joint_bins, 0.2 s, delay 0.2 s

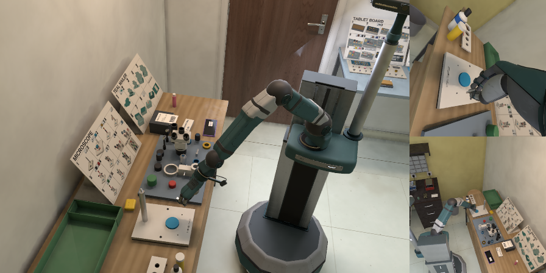R joints 44 42 99 -1 -25, 513 -441 117, -10 -25 -96, 91 -42 2, 2, tips 15 38 124, 24 56 125, 7 54 125. Torso joints 660. Base. Camera 1392 -74 1321, -71 -24 -66, -35 94 4

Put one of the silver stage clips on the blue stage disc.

128 135 125 124 128 0 128 128 128 128 128 128 128 128 128 128 128 128 128
